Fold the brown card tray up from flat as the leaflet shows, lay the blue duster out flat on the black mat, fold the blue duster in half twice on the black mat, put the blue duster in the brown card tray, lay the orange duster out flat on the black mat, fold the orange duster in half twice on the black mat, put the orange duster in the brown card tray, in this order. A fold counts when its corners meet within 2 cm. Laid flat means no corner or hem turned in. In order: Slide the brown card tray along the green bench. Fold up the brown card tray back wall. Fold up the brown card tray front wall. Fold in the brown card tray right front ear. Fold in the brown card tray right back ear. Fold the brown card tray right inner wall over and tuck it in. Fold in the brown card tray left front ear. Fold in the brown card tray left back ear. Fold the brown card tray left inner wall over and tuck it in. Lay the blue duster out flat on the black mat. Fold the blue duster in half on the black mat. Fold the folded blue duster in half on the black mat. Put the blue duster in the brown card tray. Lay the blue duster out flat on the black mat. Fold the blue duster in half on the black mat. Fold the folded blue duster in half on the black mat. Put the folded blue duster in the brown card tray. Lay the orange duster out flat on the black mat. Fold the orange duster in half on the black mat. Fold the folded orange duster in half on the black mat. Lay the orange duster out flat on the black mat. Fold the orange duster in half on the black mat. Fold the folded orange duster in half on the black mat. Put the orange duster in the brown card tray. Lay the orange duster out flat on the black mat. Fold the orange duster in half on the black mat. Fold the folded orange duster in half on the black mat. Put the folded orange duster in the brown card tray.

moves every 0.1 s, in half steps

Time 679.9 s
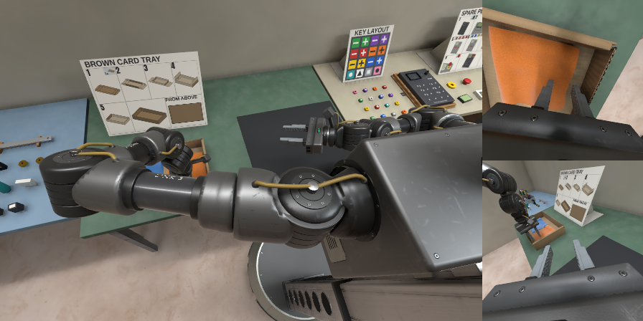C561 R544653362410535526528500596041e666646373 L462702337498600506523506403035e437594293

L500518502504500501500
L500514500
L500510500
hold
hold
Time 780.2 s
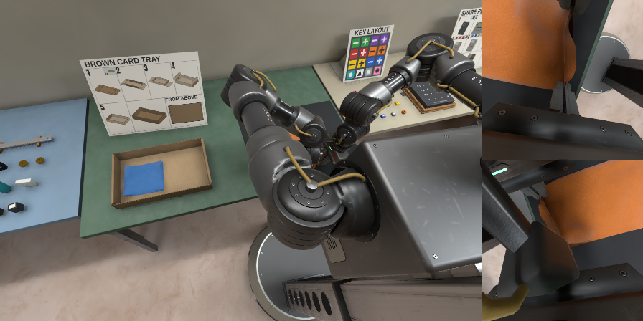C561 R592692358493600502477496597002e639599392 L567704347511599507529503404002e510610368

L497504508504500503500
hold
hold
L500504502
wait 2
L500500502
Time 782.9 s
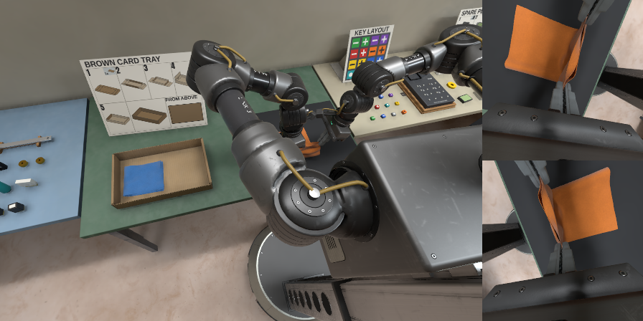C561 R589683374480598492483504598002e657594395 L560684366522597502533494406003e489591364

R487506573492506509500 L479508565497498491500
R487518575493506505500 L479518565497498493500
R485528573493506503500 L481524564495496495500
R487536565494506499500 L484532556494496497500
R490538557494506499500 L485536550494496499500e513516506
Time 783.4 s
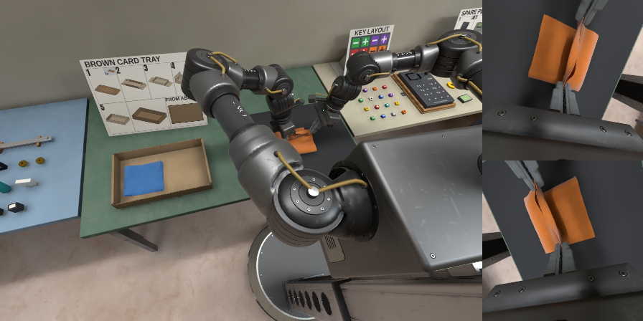C561 R585688393475596486487511599002e659597395 L556689383529596499535488407003e485595362

R492540547494506499500e472518497 L487538540496496499500
R495536540494504499500 L488532534496496499500
R498522524 L493520519
R503514509500502498500
L496504499
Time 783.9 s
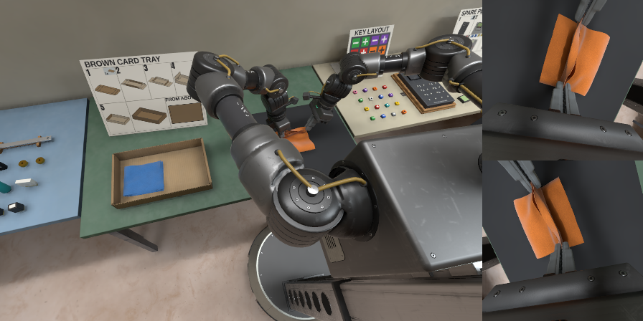C561 R583694399475595484490514598002e654600394 L554694390530595497536486408003e488597363

hold
hold
R503512509496504497500 L493508507496496499500
R501522518492508497500 L489516514492492499500
R500528524490510496500 L487520518488490498500
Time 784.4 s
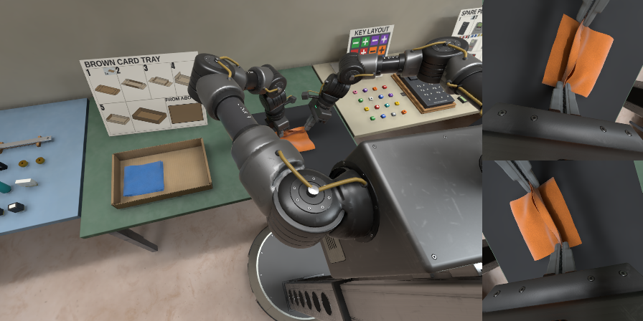C561 R583696401474595482493517598002e652602394 L554696392531595495539483410003e489599363

R502526525490510496500 L485520518487490496500
R503524519490510496500 L487518514487490496500
R504518515490508498500 L490516510489494496500
R507512509 L491510505494496499500
hold
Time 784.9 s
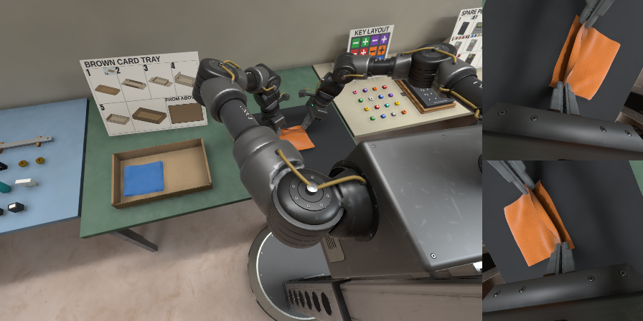C561 R582700405473593476498524597002e648606393 L552699395536593490543474413003e491602363

hold
hold
L493502495
R506500499501500496500 L495500493499502504500
R506492489507492495500 L500492486505510507500
R506478477513484496500 L506482477512516510500
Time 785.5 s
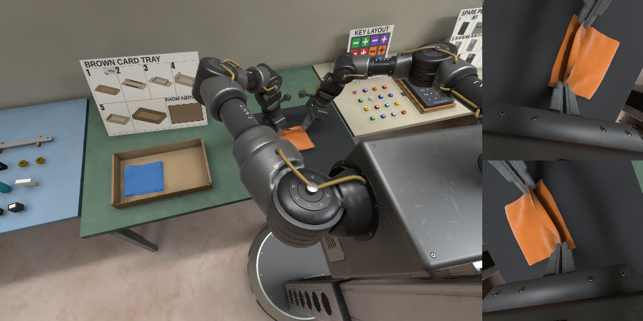C561 R582699404474594478495522597002e648605393 L553698394533594491540477411003e491601363

R511462461516486499500 L511466461517514509500
R513448447518494499500 L513456445519506509500
R515448434520498499500 L518454432519502509500
R516456428520500501500 L517460426519500509500
R519472422518500501500e530482503 L519470422517500507500e492480499
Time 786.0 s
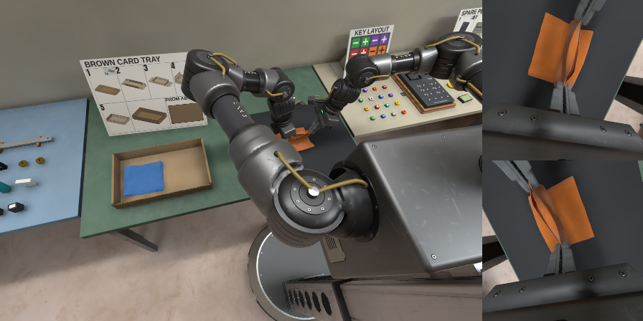C561 R585689392475596491490507599002e658598395 L556689382527596503537493407003e485595362

R519482422516500503500 L517482424513500506500
R519498426512498500500 L519498426511502504500
R517512434510500500500 L517512434510502504500
R511524447 L513524445
R509530461500500500500 L509530461
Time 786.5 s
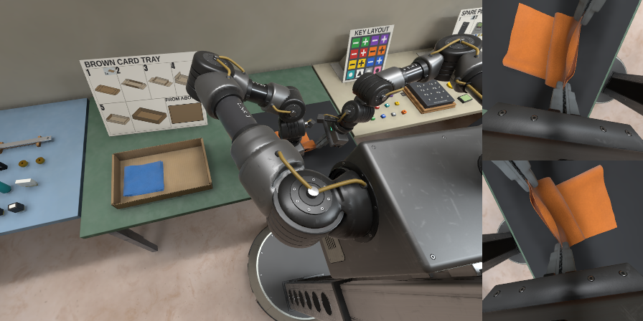C561 R589690374474597501491496599002e660600395 L560690364523596513537504407003e488597363

R505532481496500499500 L506530479496500499500
R503528494492500499500 L501528492492500497500
R500518500
L498508500
R500500500
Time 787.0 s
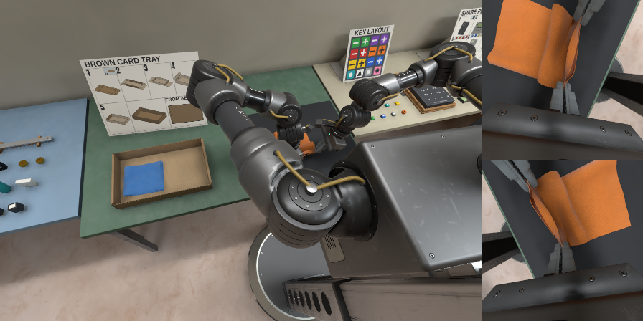C561 R589695372474597497490500600002e661605394 L561694362524596510537500407003e488602362

hold
hold
hold
R503474494502498500500 L500478502502500502500
R504448487504496501500e497456508 L499458504504502503500
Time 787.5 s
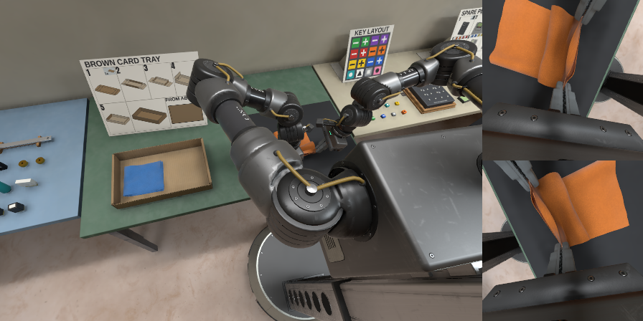C561 R589693372474597498490500600002e661604394 L561693362524597510537500407003e488601362

R505438483506496501500 L500450498506504503500
R505450483506496501500 L502456490e508458510
R504466478506496501500 L503468482506504503500
R507482473508494499500 L506482477508506503500
R508498465510494500500 L510498467510508504500
